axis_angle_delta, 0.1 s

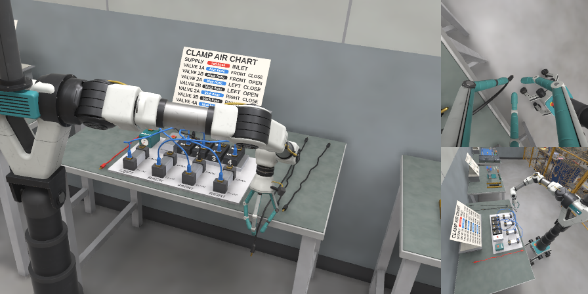R 256 -629 831, -26 3 -96, -36 92 13, 35, tips 0 -24 199, 20 12 199, -21 12 199. Base. Camera -934 -678 1803, 86 14 -48, 18 -98 5

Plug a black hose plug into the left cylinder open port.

position: 0.0 0.0 -0.2; rotation: 0.38 -0.93 0.01 0.3; gripper: 3.5; thumb: 0.0 -0.1 0.0; index: 0.0 0.0 0.0; middle: 0.0 0.0 0.0
base: 0.0 0.0 0.0
